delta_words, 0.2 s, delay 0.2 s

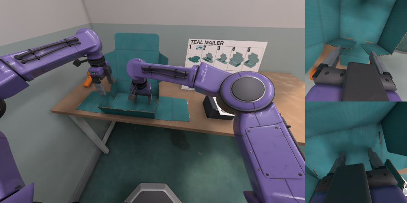R -55 400 410, 2 99 14, 99 0 -13, 70. L -240 322 436, 0 100 0, -14 0 -99, 89. Base. Head 1 45. Camera 425, 0 70 71, 100 0 0

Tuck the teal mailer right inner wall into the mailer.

R right 30 up 89 near 5 tipnear 1 L down 6 away 7 tipaway 2 tipright 1 open 1 B500500500 E500500
